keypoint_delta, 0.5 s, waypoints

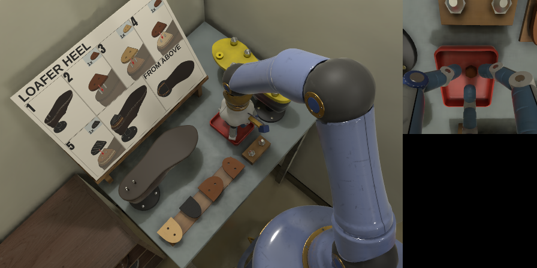R 46 971 441, 0 100 0, -96 0 -29, 27, tips 0 -21 146, 18 11 147, -19 11 147. Base. Camera 1008, -5 92 40, 100 5 0

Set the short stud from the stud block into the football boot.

R510467477i500500500m500500500 B500500500
